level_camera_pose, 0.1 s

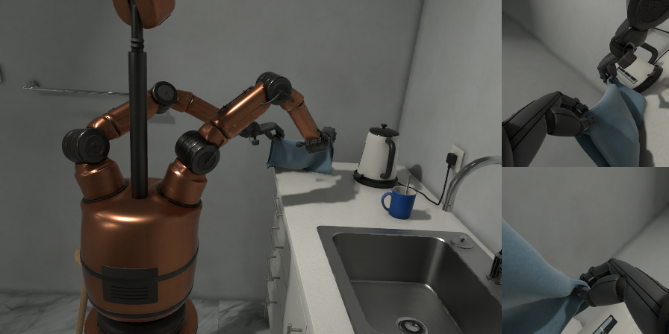R 357 529 1755, 32 67 67, 29 -74 61, 0, tips 16 36 104, 20 49 106, 4 43 106, -10 42 100. L 155 534 1741, 59 73 34, -64 68 -35, 0, tips 17 -43 101, 18 -56 105, 5 -45 105, -11 -46 102. Camera 1590, 3 35 93, 100 -7 0
R589632689532567567529426561000t500500500i500500500m500500500r500500500 L539634685559573534436568465000t500500500i500500500m500500500r500500500

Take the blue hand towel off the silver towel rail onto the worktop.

R589641681529574561532432566000t501532481i496478489m501488493 L539642678556576532433565464000t500476484i499517494m500511494r500499500
